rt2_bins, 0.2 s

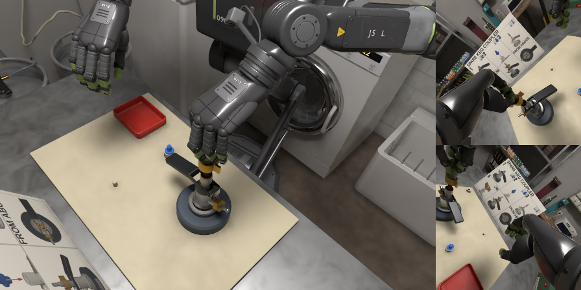R 523 -6 1108, 14 0 -99, 93 34 14, 38, tips 15 21 124, 21 73 126, 4 73 126, -12 74 122, -28 76 109. L 541 232 1105, 12 1 -99, -93 34 -11, 0, tips 16 -39 124, 21 -49 125, 4 -56 126, -12 -47 122, -28 -49 109. Base. Camera 844 421 1528, -57 -32 -76, -57 82 8

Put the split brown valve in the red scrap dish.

0 128 128 128 128 128 128 154 128 127 128 128 128 128 128 128 128 128 128 128 128 128 128 127 138 132 128 128 128 255 128 128 128 128 128 128 128 127 128 128 128 128 128 128 128 128 128 128
